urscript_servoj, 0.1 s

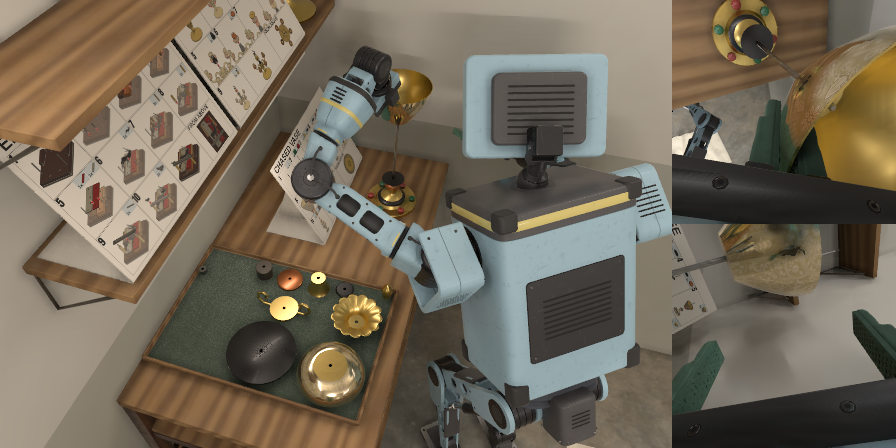R joints 63 26 -33 138 18 -34 -60, 477 -34 341, 62 70 34, -23 -25 94, 110. L joints 140 43 -68 93 108 -100 92, 516 191 382, 22 -33 -92, 51 -76 40, 8. Torso joints 368. Base. Camera -591 700 1274, 64 -21 -74, -32 -95 -1
servoj([1.0927, 0.4485, -0.5705, 2.4089, 0.3080, -0.5946, -1.0416]) # right
rq_move(1) # right
servoj([2.4348, 0.7555, -1.1941, 1.6234, 1.8899, -1.7382, 1.5979]) # left
rq_move(237) # left
set_torso([0.368])
set_base([0.000, 0.000, 0.0000])

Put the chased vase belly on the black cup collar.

servoj([2.3997, 0.7810, -1.1936, 1.6720, 1.8742, -1.7036, 1.6064]) # left
rq_move(254) # left
set_base([0.000, 0.000, 0.0002])
